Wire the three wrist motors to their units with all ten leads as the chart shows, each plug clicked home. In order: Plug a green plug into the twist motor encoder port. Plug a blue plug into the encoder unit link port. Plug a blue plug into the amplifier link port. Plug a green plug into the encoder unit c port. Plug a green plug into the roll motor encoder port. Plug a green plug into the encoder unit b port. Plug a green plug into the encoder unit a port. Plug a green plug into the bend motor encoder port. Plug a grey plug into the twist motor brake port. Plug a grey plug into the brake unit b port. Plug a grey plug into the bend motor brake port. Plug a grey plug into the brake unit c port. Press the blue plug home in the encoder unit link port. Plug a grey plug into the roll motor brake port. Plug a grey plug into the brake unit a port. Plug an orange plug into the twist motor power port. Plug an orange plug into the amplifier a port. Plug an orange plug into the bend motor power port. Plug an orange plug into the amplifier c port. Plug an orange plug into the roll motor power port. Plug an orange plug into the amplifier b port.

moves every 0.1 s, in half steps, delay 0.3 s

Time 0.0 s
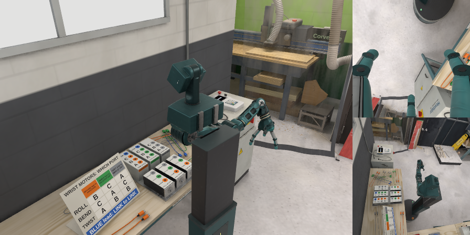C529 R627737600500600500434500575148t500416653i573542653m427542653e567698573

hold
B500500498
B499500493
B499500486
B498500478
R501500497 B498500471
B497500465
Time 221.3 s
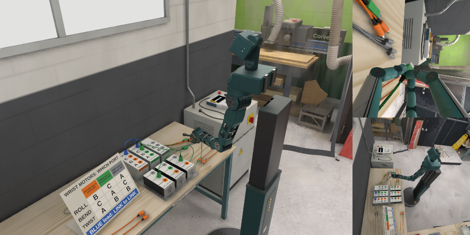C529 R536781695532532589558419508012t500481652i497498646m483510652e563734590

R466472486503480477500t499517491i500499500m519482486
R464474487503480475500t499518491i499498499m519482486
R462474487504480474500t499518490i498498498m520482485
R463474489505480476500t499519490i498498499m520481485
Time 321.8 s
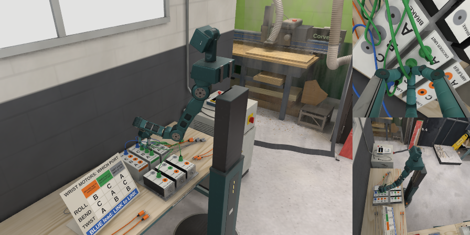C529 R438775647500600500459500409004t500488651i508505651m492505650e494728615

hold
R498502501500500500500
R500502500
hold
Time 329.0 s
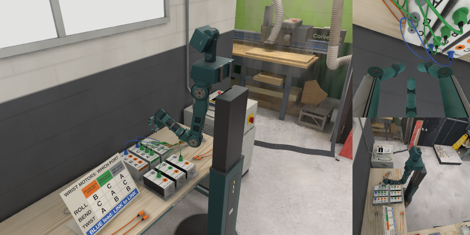C529 R452744663447570547424484437033t500475653i521512653m478512653e522736609

R520498518501524519500
R521498519500524520500
R523498519500524522500
R523498519502526521500
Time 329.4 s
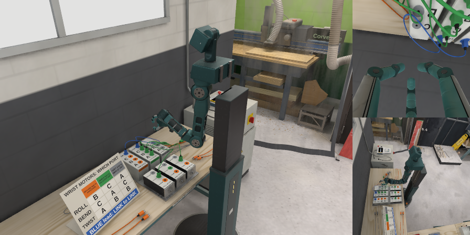C529 R456743668445561557417471452033t500475653i521512653m478512653e526737608

R520500518502526521500
R520502518500524522500
R520502518500524522500
R521500519501524519500
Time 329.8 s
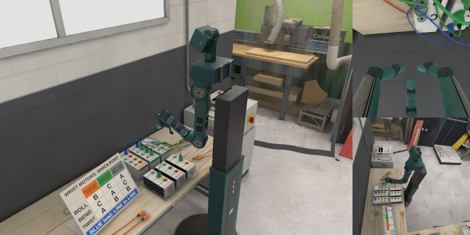C529 R461742672448552567415459467033t500475653i521512653m478512653e530737607

R521500519501524519500
R520500518502524521500
R521502515502526521500
R522502517502526521500
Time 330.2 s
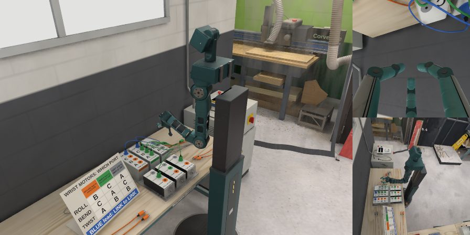C529 R465742676454544577418446481033t500475653i521512653m478512653e532737606

R520502518502524521500
R520502518502524521500
R520502516502524521500
R520502518502524521500
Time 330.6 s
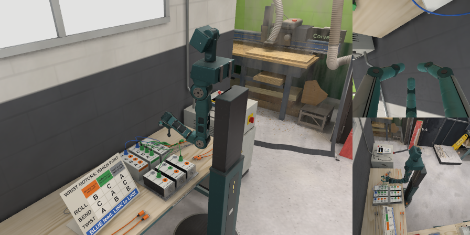C529 R470742680462537585425434495033t500475653i521512653m478512653e533737606

R520502516502524521500
R520504516502524521500
R520502516502524521500
R520502516502524521500
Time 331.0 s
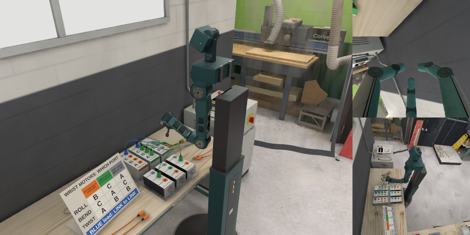C529 R475742684473530591436423506033t500475653i521512653m478512653e533737605

R519502514502524521500
R521502513504524520500
R521504513504526520500
R518504512502526521500
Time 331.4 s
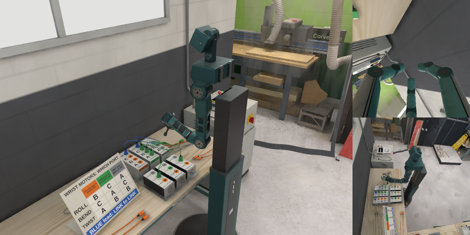C529 R479743688485526596451414515033t500475653i521512653m478512653e533737605

R516504513502524521500
R518504512504524520500
R519504514504524520500
R517502515504522520500
